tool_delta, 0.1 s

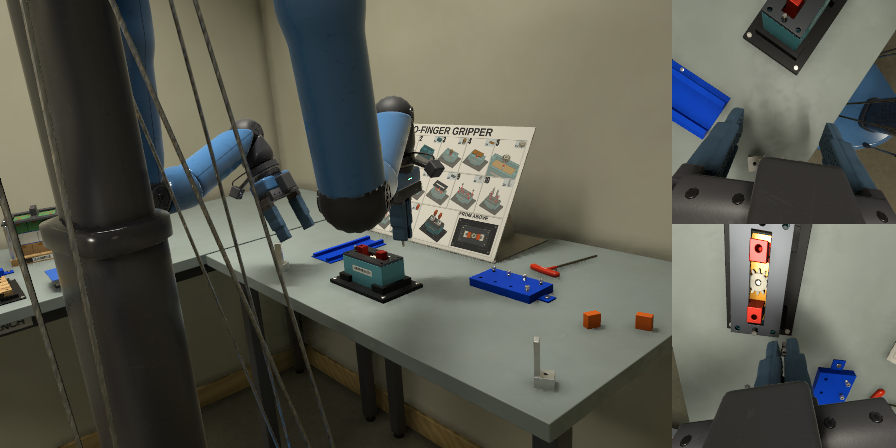R 95 327 1059, 1 100 0, 57 0 82, 7. L -120 329 1174, 38 90 -22, -49 0 -87, 80. Base. Camera 1238, -3 27 96, 99 10 0

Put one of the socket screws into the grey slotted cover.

R544494497501501491493 B500500500
